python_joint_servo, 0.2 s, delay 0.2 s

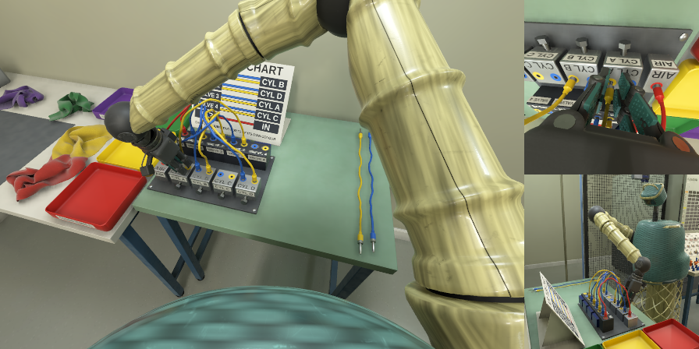R joints 117 -8 63 98 96 71 -50, 627 257 913, 33 -18 -93, 48 88 0, 18. Torso joints 602. Camera 128 1 1447, 65 1 -76, 2 -100 0
arm.servo_j([2.042, -0.138, 1.092, 1.719, 1.679, 1.243, -0.880])
arm.gripper.move(0.018)
torso.move(0.602)

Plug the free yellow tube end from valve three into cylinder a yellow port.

arm.servo_j([1.976, -0.057, 1.152, 1.685, 1.784, 1.219, -1.005])
